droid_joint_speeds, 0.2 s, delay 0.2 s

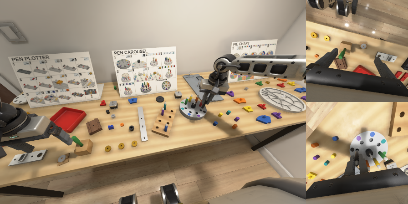R joints 103 66 -118 96 -86 74 -126, 440 -373 884, 0 0 -100, 44 90 0, 12. L joints 106 77 -111 128 -91 83 -129, 331 297 922, 0 0 -100, 0 100 0, 110. Torso joints 393. Base. Head -12 45. Camera 120 -17 1269, 69 -15 -71, -21 -98 0

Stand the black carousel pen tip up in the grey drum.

[-0.01, 0.00, 0.00, -0.01, 0.00, -0.01, -0.01, 1.00, 0.00, 0.00, 0.00, 0.00, 0.00, 0.00, 0.00, 0.00, 0.000, 0.000, 0.000, 0.00, 0.00, 0.00]
